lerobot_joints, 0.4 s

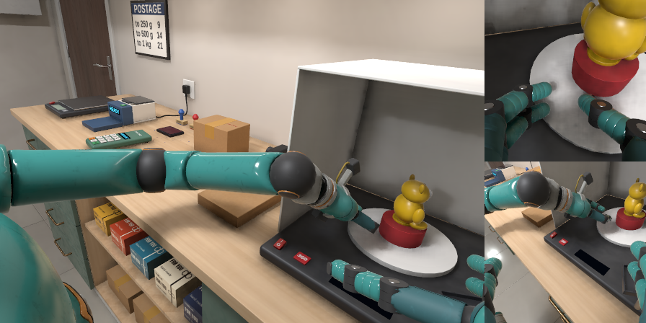R joints 29 62 55 131 111 -86 90, 391 -294 207, 57 70 -43, 75 -66 -9, 126, tips 0 -75 146, 12 74 147, -12 74 147. L joints 104 17 -56 80 27 -76 150, 658 -162 70, 76 -29 -58, -34 -94 1, 26, tips 0 21 146, 12 -21 147, -12 -23 147. Torso joints 380. Camera 122 -305 411, 68 60 -42, 68 -73 5
{"right_j1.pos": 28.8, "right_j2.pos": 62.4, "right_j3.pos": 54.6, "right_j4.pos": 130.7, "right_j5.pos": 111.1, "right_j6.pos": -85.8, "right_j7.pos": 90.4, "right_grip.pos": 100, "right_thumb_x.pos": 0.0, "right_thumb_y.pos": -74.9, "right_thumb_z.pos": 145.6, "right_index_x.pos": 11.5, "right_index_y.pos": 73.6, "right_index_z.pos": 146.7, "right_middle_x.pos": -11.5, "right_middle_y.pos": 73.6, "right_middle_z.pos": 146.7, "left_j1.pos": 104.1, "left_j2.pos": 17.4, "left_j3.pos": -55.8, "left_j4.pos": 80.4, "left_j5.pos": 27.0, "left_j6.pos": -75.8, "left_j7.pos": 149.6, "left_grip.pos": 21, "left_thumb_x.pos": 0.0, "left_thumb_y.pos": 21.4, "left_thumb_z.pos": 145.8, "left_index_x.pos": 11.5, "left_index_y.pos": -21.4, "left_index_z.pos": 146.9, "left_middle_x.pos": -11.5, "left_middle_y.pos": -23.0, "left_middle_z.pos": 146.8, "t1.pos": 380.5}

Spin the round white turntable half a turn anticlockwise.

{"right_j1.pos": 28.8, "right_j2.pos": 62.4, "right_j3.pos": 54.6, "right_j4.pos": 130.7, "right_j5.pos": 111.1, "right_j6.pos": -85.8, "right_j7.pos": 90.4, "right_grip.pos": 100, "right_thumb_x.pos": 0.0, "right_thumb_y.pos": -74.9, "right_thumb_z.pos": 145.6, "right_index_x.pos": 11.5, "right_index_y.pos": 73.6, "right_index_z.pos": 146.8, "right_middle_x.pos": -11.5, "right_middle_y.pos": 73.6, "right_middle_z.pos": 146.8, "left_j1.pos": 104.1, "left_j2.pos": 17.4, "left_j3.pos": -55.8, "left_j4.pos": 80.4, "left_j5.pos": 27.0, "left_j6.pos": -75.7, "left_j7.pos": 149.6, "left_grip.pos": 7, "left_thumb_x.pos": 0.0, "left_thumb_y.pos": 11.8, "left_thumb_z.pos": 145.8, "left_index_x.pos": 11.5, "left_index_y.pos": -12.0, "left_index_z.pos": 147.0, "left_middle_x.pos": -11.5, "left_middle_y.pos": -14.6, "left_middle_z.pos": 146.8, "t1.pos": 380.5}
